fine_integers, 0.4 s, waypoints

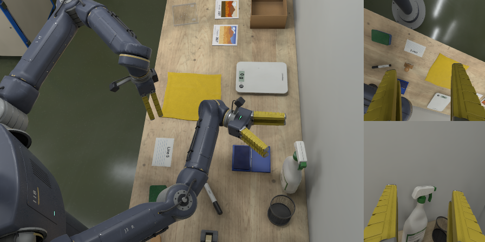R 815 -76 1126, 62 -78 13, -79 -61 9, 110. L 481 218 1127, 0 0 -100, -4 100 0, 110. Camera 440 -516 2154, 10 51 -85, 93 -35 -10
81523,-7593,112564,15600,-6685,17088,11013,48063,21815,112654,572,-31404,7,11012

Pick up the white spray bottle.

81267,-7048,107523,17061,-8589,15877,11020,48059,21818,112644,565,-31402,25,11020
